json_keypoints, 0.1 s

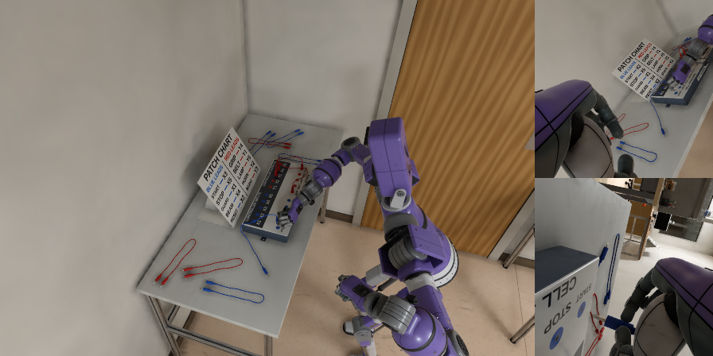R 507 -150 104, 91 5 -42, -6 100 0, 1, tips 18 34 106, 19 56 108, 7 45 64, -10 42 57. L 286 381 419, 16 -21 -96, -59 76 -27, 11, tips 17 -28 107, 17 -66 108, 7 -44 74, -10 -40 66. Base. Camera 488 958 1466, 3 -71 -70, -100 -4 -1
{"right": {"points": [397.7, -156.6, 153.9, 507.3, -160.7, 104.1, 506.1, -139.7, 104.1], "thumb": [18.1, 34.4, 106.4], "index": [19.2, 56.1, 108.0], "middle": [6.6, 44.8, 64.0], "ring": [-10.0, 42.4, 56.9]}, "left": {"points": [266.0, 406.2, 534.4, 276.4, 392.8, 414.6, 294.7, 369.0, 422.9], "thumb": [17.1, -28.5, 106.6], "index": [17.5, -65.5, 108.1], "middle": [6.7, -43.7, 74.2], "ring": [-10.4, -39.9, 65.7]}, "base": [0.0, 0.0, 0.000]}

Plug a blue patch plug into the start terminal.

{"right": {"points": [396.4, -156.0, 147.9, 506.0, -159.7, 98.1, 504.8, -139.6, 98.1], "thumb": [18.2, 38.5, 104.4], "index": [19.9, 51.8, 105.3], "middle": [6.6, 44.8, 64.1], "ring": [-10.0, 42.3, 56.9]}, "left": {"thumb": [16.4, -29.0, 106.6], "middle": [6.7, -43.8, 74.3], "ring": [-10.4, -40.7, 65.2]}}
